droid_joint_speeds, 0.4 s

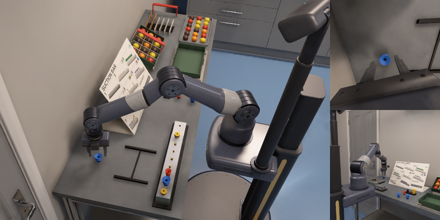R joints -23 67 45 0 68 97, 636 247 53, 0 0 -100, -96 -28 0, 54. Torso joints 554. Base. Camera 204 1053 1213, 13 -70 -71, -97 -22 5

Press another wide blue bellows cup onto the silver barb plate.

[0.01, 0.09, 0.01, 0.02, -0.10, -0.03, 0.51, 0.000, 0.000, 0.000, 0.000]
